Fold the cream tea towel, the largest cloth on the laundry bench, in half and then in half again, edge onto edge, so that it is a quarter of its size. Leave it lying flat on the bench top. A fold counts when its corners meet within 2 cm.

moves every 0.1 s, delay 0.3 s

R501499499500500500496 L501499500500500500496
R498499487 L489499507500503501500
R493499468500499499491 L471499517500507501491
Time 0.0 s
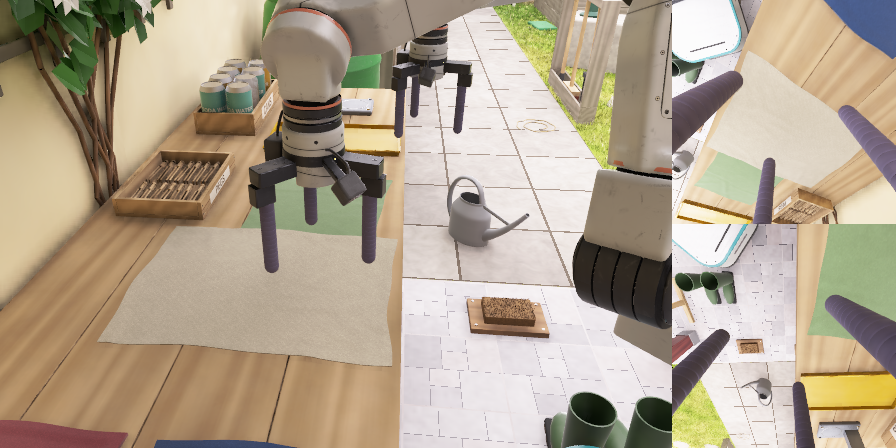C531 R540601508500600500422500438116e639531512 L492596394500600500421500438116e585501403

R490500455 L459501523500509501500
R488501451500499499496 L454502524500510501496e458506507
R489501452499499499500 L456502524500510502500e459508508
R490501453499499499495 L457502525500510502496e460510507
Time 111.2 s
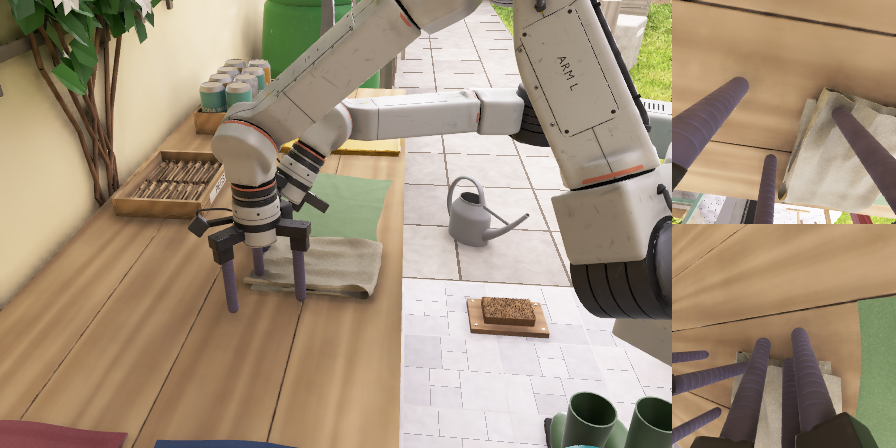C531 R460634458444575464449504586029e593587492 L470636424501600495475505597102e548513417

L500499492
L499499491
L499499490e496503501
L499499490
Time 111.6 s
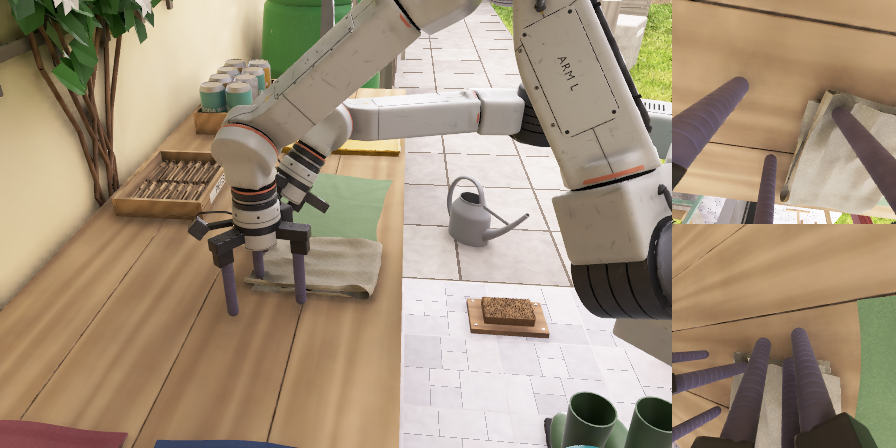C531 R460634457444575464449504586028e593587492 L469636422501600495475505597102e547513416

L500499492
L500499493
hold
hold
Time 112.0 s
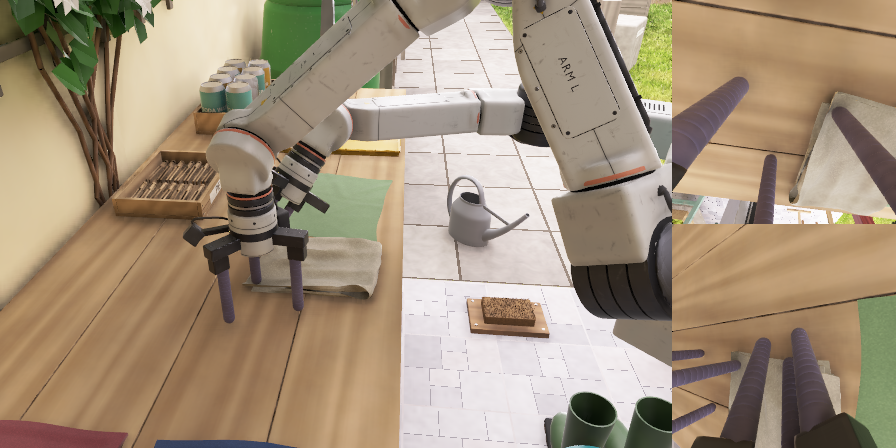C531 R460634458444575464449504586028e593587492 L468636418501600495475505597102e546513415

hold
hold
hold
L500500500
hold
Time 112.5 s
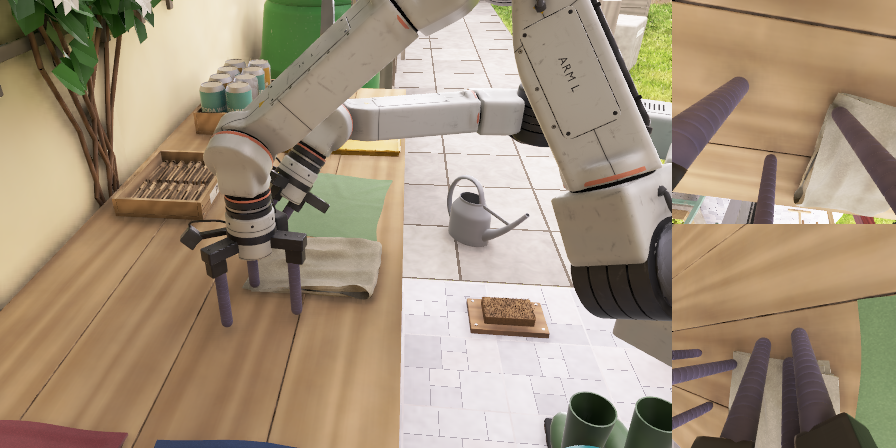C531 R460634457444575464449504586029e593587492 L468636417501600495475505597102e546513414

hold
hold
R501493501
R501487502
R503483505
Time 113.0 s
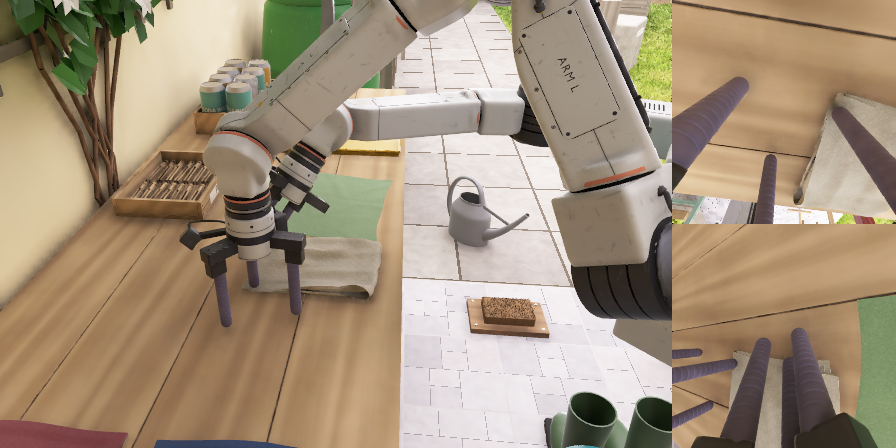C531 R460634457444575464449504586029e593587492 L468636417501600495475505597102e546513414

R505484507
R504490506
hold
hold
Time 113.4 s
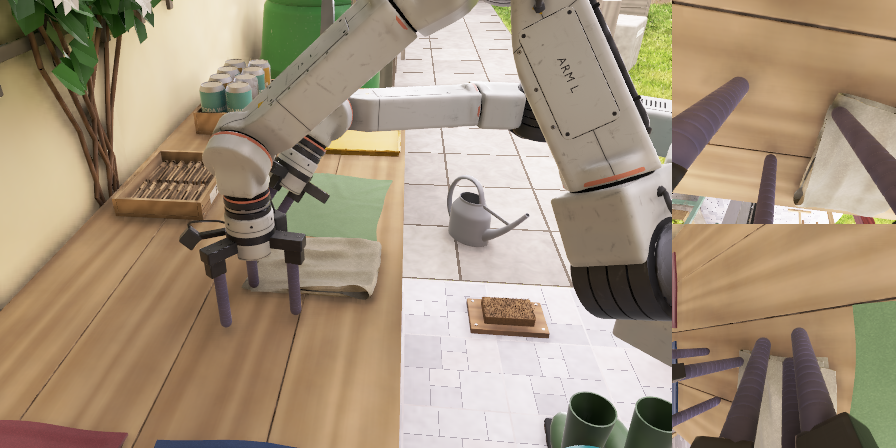C531 R460628460444575464449504586029e594584493 L468636417501600495475505597102e546513414

hold
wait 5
R499507508
R497515514
R499516510
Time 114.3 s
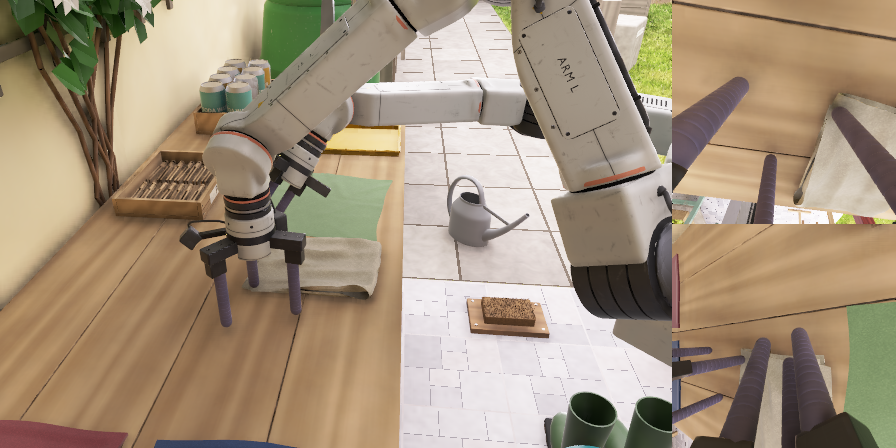C531 R461627460445575464449504586029e594584493 L468636417501600495475505597102e546513414

R502511503
R502505500
R502501500 L502500499
L501500498
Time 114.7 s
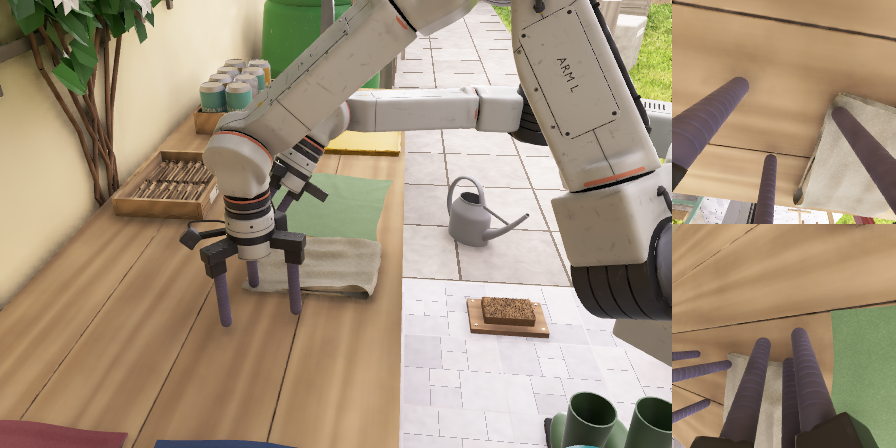C531 R459634464445575463449504586029e593587493 L468637417501600495475505597102e546513414

L501500496
L501500495
L501500494
L501501494
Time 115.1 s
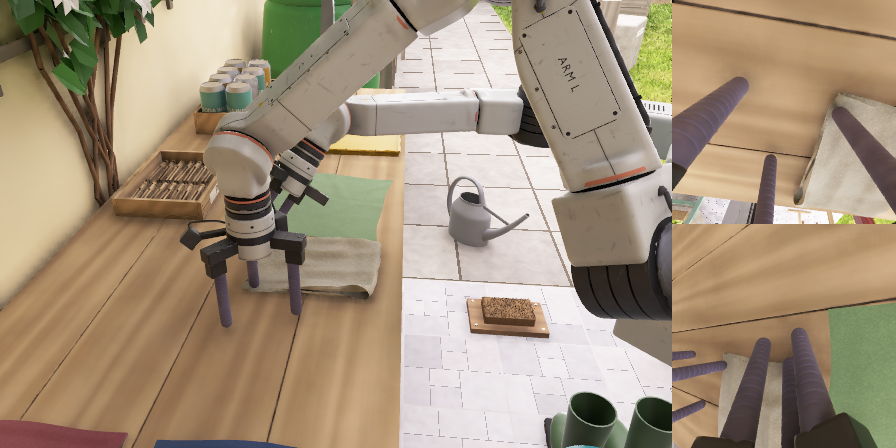C531 R460634464444575463449504586028e593588493 L468637417501600495475505597102e546513414

L502501495
hold
L501500498
hold
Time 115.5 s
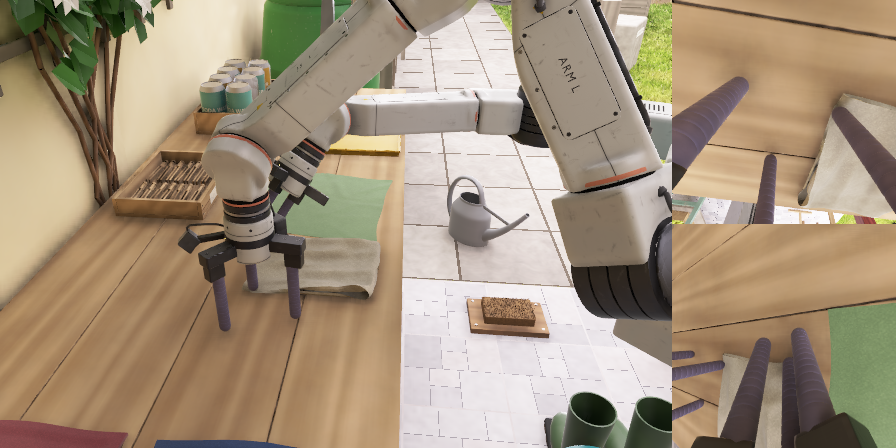C531 R459634464444575463449504586028e593588493 L468637415501600496475504597102e545512413

hold
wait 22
R501494499
R501487498
R502482493 L502497499
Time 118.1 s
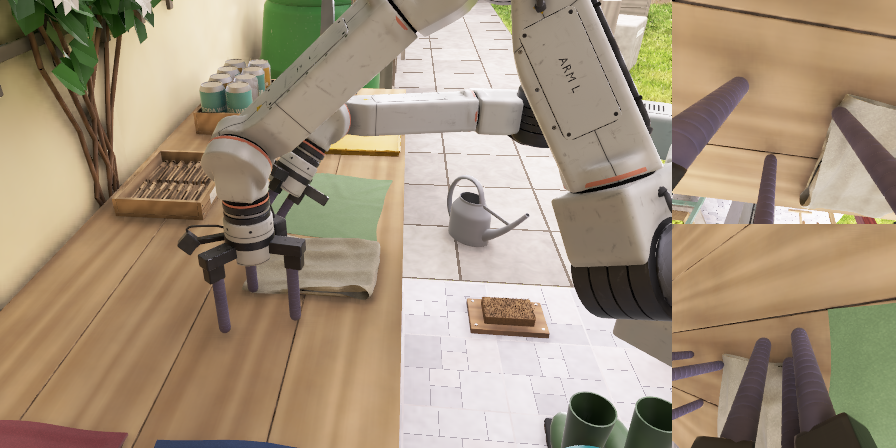C531 R459634464444575463449504586028e593588493 L468637414501600496475505597102e545512412

R504481489 L502493499
R506484487 L501486499
R507486489 L502479500e507497502
R506489491 L503476502e509497502
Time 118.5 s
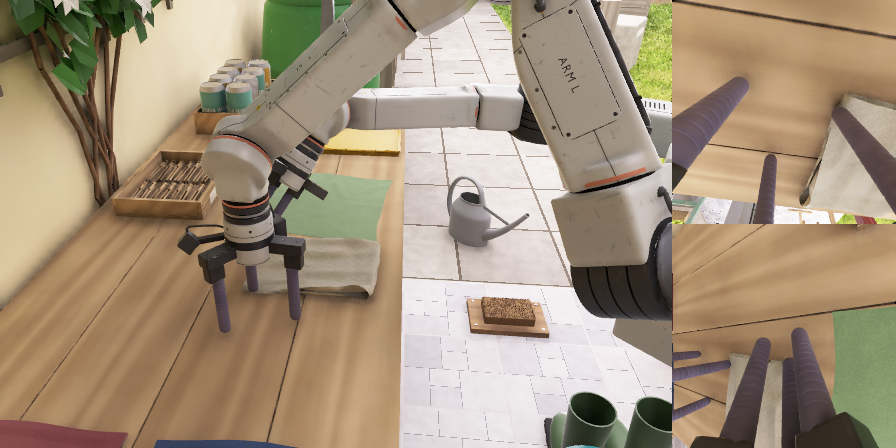C531 R459629462445575464449504586029e593584492 L468636414501600495475505597102e546512412

R504492495 L503478504e507497500
R502495498 L502487502e502500500
hold
R502499499
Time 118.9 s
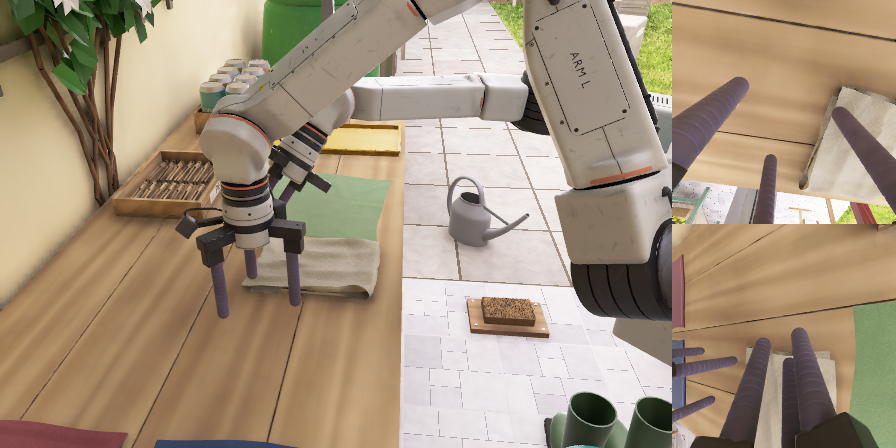C531 R461624458444575464449504586029e594581494 L468628415501600495475505597102e551509412

L501499500
hold
R502500501 L500500501
R505509504 L489506503
